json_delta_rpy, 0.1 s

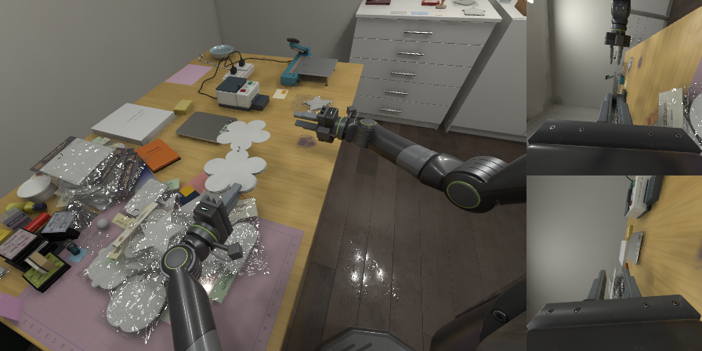R 739 -76 898, 79 62 -3, 11 -20 -97, 28. L 542 203 898, 65 -76 -1, -5 -4 -100, 7. Camera 153 265 1352, 65 -22 -73, -39 -92 -6

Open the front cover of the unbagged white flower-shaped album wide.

{"left": {"position": {"x": -8.8, "y": 22.3, "z": -2.0}, "rotation": {"roll": 0.1, "pitch": 0.4, "yaw": 1.0}, "grip": 0.06}}
